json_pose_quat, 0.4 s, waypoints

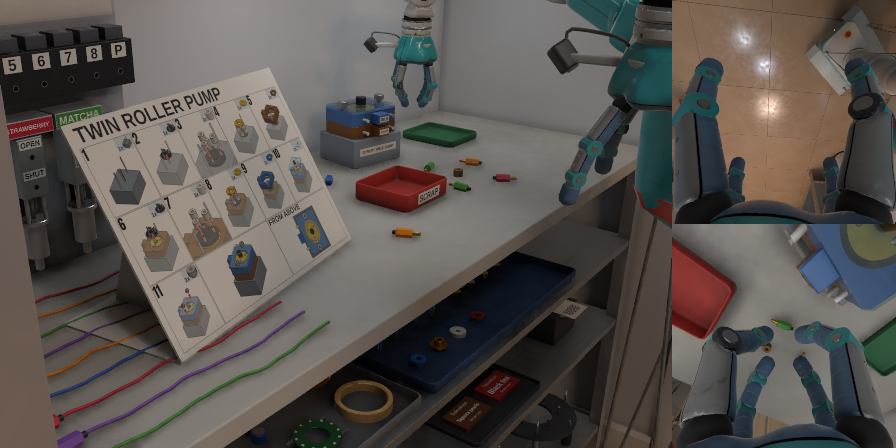R 366 -597 149, 0 -1 -100, -84 -55 0, 31, tips 0 -22 123, 22 0 123, 0 22 123, -22 0 123. L 418 280 266, 0 0 -100, 0 -100 0, 126, tips 0 73 123, 73 0 123, 0 -73 123, -73 0 123. Base. Camera 808 845 484, -18 -91 -37, -98 19 1
{"right": {"position": [0.366, -0.597, 0.149], "rotation": [0.004, 0.880, -0.475, 0.004], "gripper": 0.031, "thumb": [0.000, -0.022, 0.123], "index": [0.022, 0.000, 0.123], "middle": [0.000, 0.022, 0.123], "ring": [-0.022, 0.000, 0.123]}, "left": {"position": [0.418, 0.280, 0.266], "rotation": [0.000, 1.000, 0.001, -0.001], "gripper": 0.126, "thumb": [0.000, 0.073, 0.123], "index": [0.073, 0.000, 0.123], "middle": [0.000, -0.073, 0.123], "ring": [-0.073, 0.000, 0.123]}, "base": [0.000, 0.000, 0.000]}

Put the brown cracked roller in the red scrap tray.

{"right": {"position": [0.283, -0.546, 0.064], "rotation": [0.003, 0.887, -0.462, 0.001], "gripper": 0.032, "index": [0.023, 0.000, 0.123], "ring": [-0.023, 0.000, 0.123]}, "left": {"position": [0.418, 0.280, 0.265]}}
